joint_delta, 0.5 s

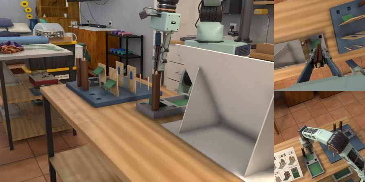R joints -26 36 -20 93 8 52 23, 562 80 997, 4 -9 -100, -31 -95 7, 19. Torso joints 405. Base. Camera 1335 655 1183, -72 -63 -29, -66 75 1

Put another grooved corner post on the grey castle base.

R428542509520500446586481 B500500500
